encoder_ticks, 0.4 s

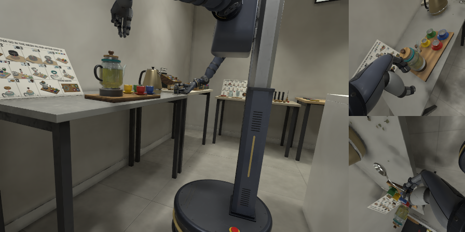R joints 52 83 -116 106 -110 -33 -15, 421 -335 880, 77 60 22, 22 7 -97, 0, tips 15 42 124, 24 55 125, 6 54 125, -10 42 56, -22 42 51. L joints 56 68 -37 119 85 -77 7, 476 261 1114, -1 -1 -100, -79 61 0, 47, tips 15 -16 125, 23 -77 125, 6 -77 126, -10 -40 66, -21 -39 59. Torso joints 746. Base. Camera -29 1023 931, 31 -93 -19, -94 -33 7
2641,2989,734,3257,797,1673,1880,0,15,42,124,24,55,125,6,54,125,-10,42,56,-22,42,51,2687,2821,1622,3406,3014,1170,2133,47,15,-16,125,23,-77,125,6,-77,126,-10,-40,66,-21,-39,59,746,0,0,2048

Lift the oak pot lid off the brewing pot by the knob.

2660,3054,765,3315,850,1677,2016,0,16,50,122,23,51,124,6,51,123,-11,42,57,-21,42,51,2783,2602,1545,3235,2897,1118,2113,47,15,-16,125,23,-78,126,6,-77,125,-10,-40,65,-22,-40,59,746,0,0,2048
